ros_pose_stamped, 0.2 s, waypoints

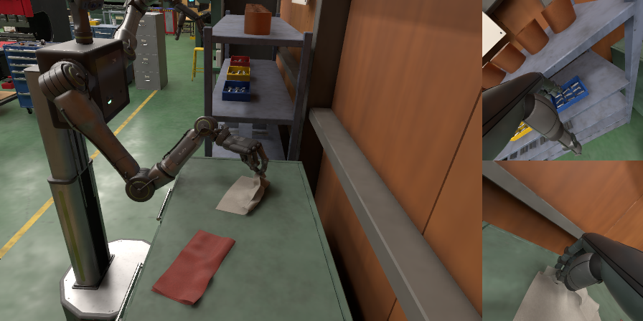R 751 -297 1146, 43 -16 -89, 83 -30 46, 0, tips 20 51 146, 28 65 148, 8 64 147, -12 51 66, -26 50 60. L 401 409 1497, 0 0 -100, -100 0 0, 114, tips 18 13 147, 25 -124 148, 5 -125 149, -15 -125 145, -33 -123 122. Camera 681 -1287 1707, 0 88 -47, 100 2 5
right_pose: {position: {x: 0.7514, y: -0.2974, z: 1.1455}, orientation: {x: 0.795, y: 0.558, z: 0.135, w: 0.197}}
right_gripper: {position: 0.0000}
right_thumb: {thumb_x: 0.0198, thumb_y: 0.0507, thumb_z: 0.1457}
right_index: {index_x: 0.0284, index_y: 0.0652, index_z: 0.1482}
right_middle: {middle_x: 0.0078, middle_y: 0.0638, middle_z: 0.1472}
right_ring: {ring_x: -0.0119, ring_y: 0.0512, ring_z: 0.0664}
right_little: {little_x: -0.0260, little_y: 0.0501, little_z: 0.0602}
left_pose: {position: {x: 0.4007, y: 0.4089, z: 1.4972}, orientation: {x: 0.706, y: -0.708, z: 0.000, w: 0.001}}
left_gripper: {position: 0.1142}
left_thumb: {thumb_x: 0.0179, thumb_y: 0.0126, thumb_z: 0.1470}
left_index: {index_x: 0.0251, index_y: -0.1241, index_z: 0.1484}
left_middle: {middle_x: 0.0048, middle_y: -0.1245, middle_z: 0.1491}
left_ring: {ring_x: -0.0149, ring_y: -0.1252, ring_z: 0.1447}
left_little: {little_x: -0.0334, little_y: -0.1230, little_z: 0.1224}

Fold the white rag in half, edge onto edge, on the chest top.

right_pose: {position: {x: 0.7365, y: -0.2838, z: 1.1337}, orientation: {x: 0.787, y: 0.551, z: 0.160, w: 0.224}}
right_thumb: {thumb_x: 0.0205, thumb_y: 0.0666, thumb_z: 0.1387}
right_index: {index_x: 0.0261, index_y: 0.0558, index_z: 0.1444}
right_middle: {middle_x: 0.0071, middle_y: 0.0567, middle_z: 0.1436}
right_ring: {ring_x: -0.0120, ring_y: 0.0515, ring_z: 0.0661}
right_little: {little_x: -0.0255, little_y: 0.0499, little_z: 0.0606}
left_pose: {position: {x: 0.4004, y: 0.4088, z: 1.4972}, orientation: {x: 0.706, y: -0.708, z: 0.000, w: 0.000}}
